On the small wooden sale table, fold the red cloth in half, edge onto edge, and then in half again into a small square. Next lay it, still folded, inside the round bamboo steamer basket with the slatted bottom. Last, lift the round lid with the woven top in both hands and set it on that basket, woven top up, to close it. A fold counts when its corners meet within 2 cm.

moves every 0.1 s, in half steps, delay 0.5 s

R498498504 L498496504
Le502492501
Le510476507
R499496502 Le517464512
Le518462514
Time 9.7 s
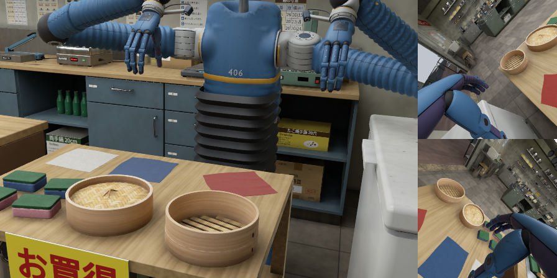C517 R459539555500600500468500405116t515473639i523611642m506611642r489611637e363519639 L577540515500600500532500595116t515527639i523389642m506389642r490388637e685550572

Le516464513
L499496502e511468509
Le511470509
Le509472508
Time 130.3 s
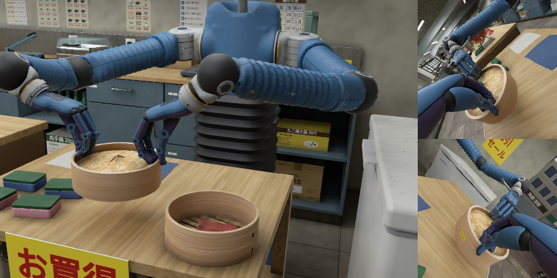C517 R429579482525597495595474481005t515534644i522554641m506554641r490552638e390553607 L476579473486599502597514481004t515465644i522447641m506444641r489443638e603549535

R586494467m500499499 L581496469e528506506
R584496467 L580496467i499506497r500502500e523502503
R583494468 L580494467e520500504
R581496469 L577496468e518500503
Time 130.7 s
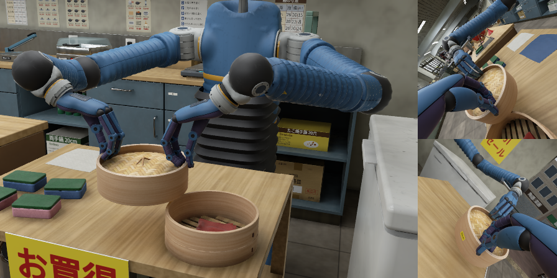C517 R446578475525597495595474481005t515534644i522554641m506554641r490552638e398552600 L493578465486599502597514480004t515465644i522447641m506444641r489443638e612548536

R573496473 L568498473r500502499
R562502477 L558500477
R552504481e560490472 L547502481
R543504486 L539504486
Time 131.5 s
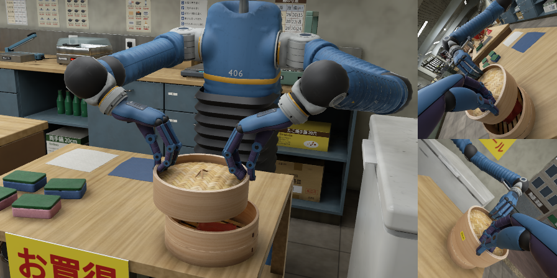C517 R478580461525597495595474481005t514534644i522554641m506554640r490552638e423549585 L525579452486599503597514481004t515465644i522447641m506445641r489444638e627548539

R502500505 L498502506
R504506506 L498508506
R502510505 L498510506
R500508504 L496508505r500501500
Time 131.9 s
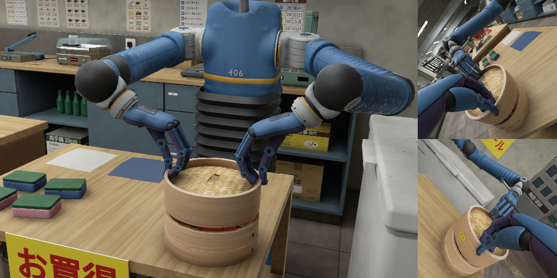C517 R482580459525597495595474481005t514534644i522554641m506554640r490552638e426548583 L529580450486599503597514481004t515465644i522447641m506445641r489444637e628549539

R500506504 L496506505
R500506504 L497504503
L497502503
hold
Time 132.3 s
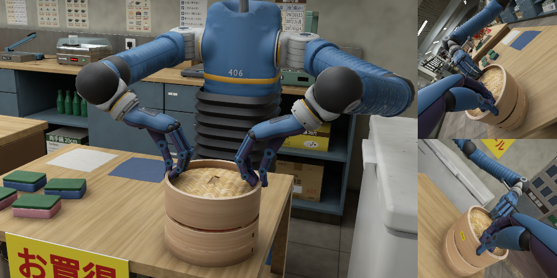C517 R482582460525597495595474481005t514534644i522554641m506554640r490552638e426549584 L529581450486599502597514481004t515465644i522447641m506445641r489444637e629549539

hold
Rt502513499 Lt501488499
Rt502511499i500494498m499500500 Lt501489499i499505498
Rt501506500i500497499m499500500r500499500 Lt501495500i500503499m500501500r500501500
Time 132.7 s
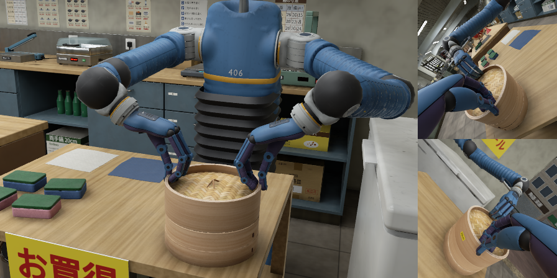C517 R482584460525597495595474481005t514534644i522554641m506554640r490552638e426550584 L529583451486599502597514480004t515465644i522447641m506445641r489444638e629550539

Rt499500500i499500500m501500500r500500501 Lt500499500i501500500m500500501r500501500
Ri499501500m501501500r500501500 Lt500501500i500499500m500499500r500499500
Rt499500500
Rt500501500 Lt500499500
Rt501500500i500501500m500501500r500502500 Lt500499500i500499500m500499500r500499500
Rt500497500i500504500m500504500r500505500 Lt500503500i500496500m500495500r500496500
Rt500496500 Lt500504501m500496500r500496500
Ri500501500m500501500 Li500498500m500499500
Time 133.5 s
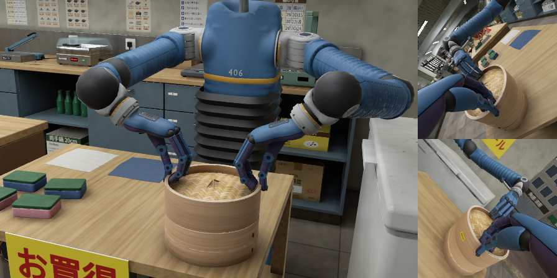C517 R482584460525597495595474481008t514532644i522555641m506554640r490553638e426551584 L529583450486599502597514480007t515467644i523446641m506444641r489443638e629551539

Rt500497500i501499500r500502500 Lt500503500r500500499
Rt501494500i501502500m500502501r500504500 Lt500507500i500497501m500498501r500499500
Rt501493500i501505500m500505501r500505500 Lt500508500i501495501r500498500
Ri500505501 Lt500506500i501496501
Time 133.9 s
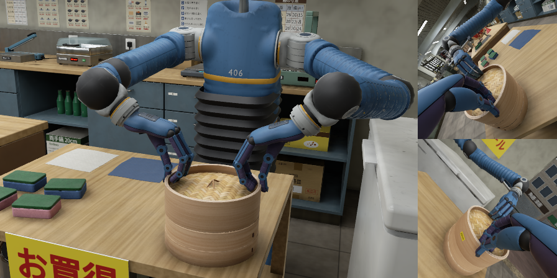C517 R482584460525597495595474481011t514531644i522556641m506556640r490555638e426551584 L529584450486599502597514481010t515468644i522444641m506442641r489441638e629551539

Rm500503501 Lm500499500
Rt500497500i500502501m500502501r500502500 Lt500504499i500497500m500496500r500497500
Rt500495500i500503500m500504501r500504500 Li500496500m500496500r500496500
Lt500503500
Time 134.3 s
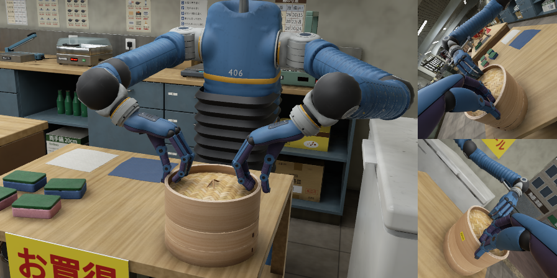C517 R482584460525597495595474481019t515525644i523559641m506559641r489560638e426551584 L529584451486599502597514481020t515475645i522441641m506439642r489438638e629551539

hold
hold
hold
R498484504 L499482502
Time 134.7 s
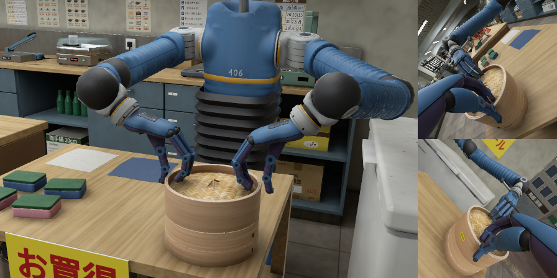C517 R482584460525597495595474481027t515521644i523563642m506563642r489563638e426551584 L529584451486599502597514481028t515480645i523437642m506437642r489436638e629551539

R496460505 L501460503
R493440510 L506440507e493474495
R492432518 L511432516e502472496
R489428536 L520428530e519476502
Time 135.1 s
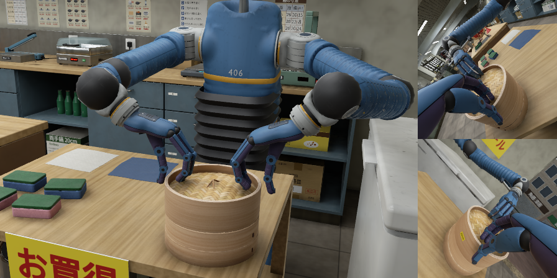C517 R482584460525597495595474481034t515517644i523566642m506566643r489567638e426551584 L529584451486599502597514481034t515483645i523434642m506434642r489433638e629551539

R483424560e442484527 L529424549e544480510
R476422577e425486537 L540420563e557480518
R477418584e428486541 L542418568e559480521
R482436566 L533438555
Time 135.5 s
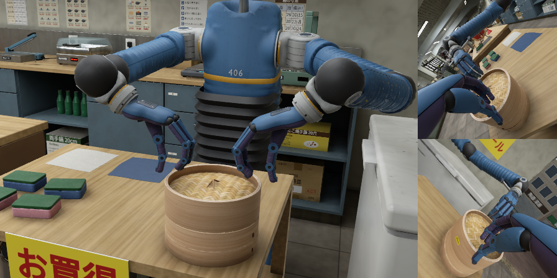C517 R481576461525597495595474481035t515517644i523566642m506566643r489567638e425548584 L530576451486599502597514481034t515483645i523434642m506434642r489433638e629548539

R489466535 L516468529
hold
hold
hold
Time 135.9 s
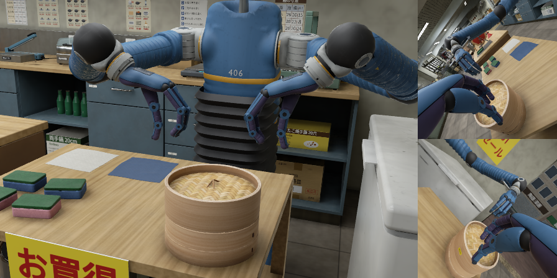C517 R477559475525597494595474481035t515517644i523566642m506566643r489567638e407543593 L537558463486599502597514481034t515483645i523434642m506434642r489433638e643541544

hold
hold
L498494504
R498496506 L498494506
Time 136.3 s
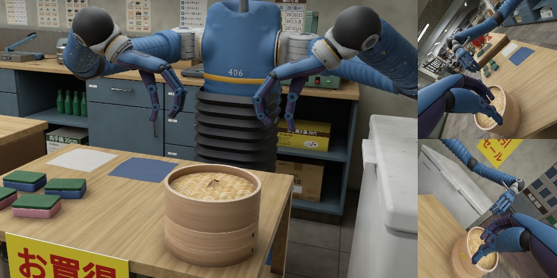C517 R476555479525597494595474481035t515517644i523566642m506566643r489567638e403542595 L540555466486599502597514481034t515483645i523434642m506434642r489433638e646540545

L498492506
hold
L498494504
R498496504
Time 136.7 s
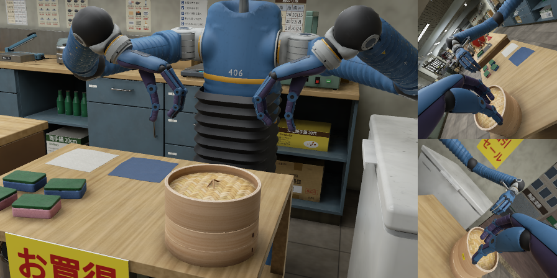C517 R476555479525597494595474481035t515517644i523566642m506566643r489567638e403542595 L540554466486599502597514481034t515483645i523434642m506434642r489433638e646540545

hold
hold
hold
hold
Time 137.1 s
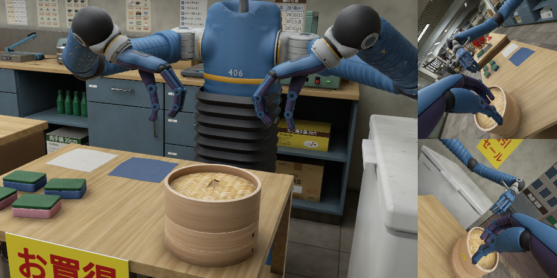C517 R476555479525597495595474481035t515517644i523566642m506566643r489567638e403542595 L539554467486599502597514481034t515483645i523434642m506434642r489433638e646540545

hold
hold
hold
hold
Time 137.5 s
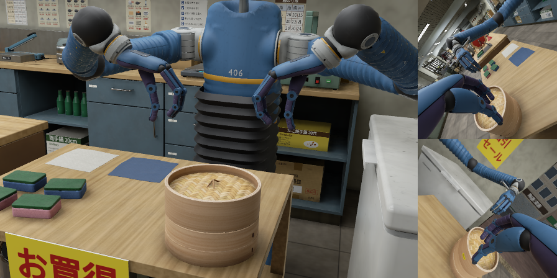C517 R476555479525597495595474481035t515517644i523566642m506566643r489567638e403542595 L539554467486599502597514481034t515483645i523434642m506434642r489433638e646540545

hold
hold
hold
hold
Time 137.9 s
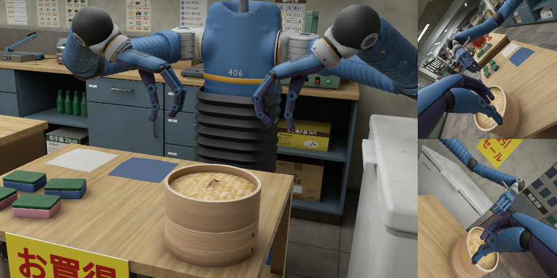C517 R476555479525597495595474481035t515517644i523566642m506566643r489567638e403542595 L539554467486599502597514481034t515483645i523434642m506434642r489433638e646540545

done
